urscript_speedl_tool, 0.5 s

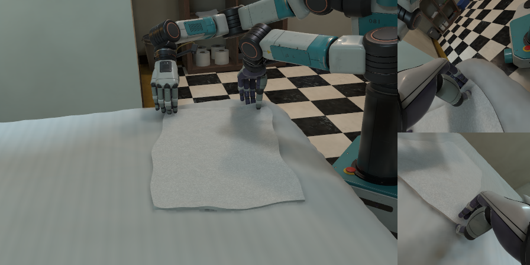R -97 473 1170, 0 100 -4, 2 -4 -100, 18, tips 15 28 123, 21 58 122, 4 64 123, -12 57 120, -28 70 108. L 149 474 1179, 0 100 -10, 2 -10 -100, 18, tips 15 -32 122, 21 -65 123, 4 -64 122, -12 -57 120, -28 -67 108. Camera 490, -2 43 90, 100 5 0

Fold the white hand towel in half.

speedl(in_tool([0.001, 0.009, 0.000, -0.01, 0.01, 0.00]), a=5) # right
rq_move(255) # right
set_thumb([0.000, 0.015, -0.001]) # right
set_index([0.000, -0.011, -0.002]) # right
set_middle([0.000, -0.016, -0.001]) # right
set_ring([0.000, -0.011, -0.002]) # right
set_little([0.002, 0.011, 0.000]) # right
speedl(in_tool([0.000, 0.008, 0.001, -0.05, -0.01, 0.00]), a=5) # left
rq_move(246) # left
set_thumb([-0.001, -0.011, 0.002]) # left
set_index([0.000, 0.007, -0.001]) # left
set_middle([0.000, 0.012, 0.000]) # left
set_ring([0.000, 0.013, -0.002]) # left
set_little([0.002, 0.011, 0.000]) # left
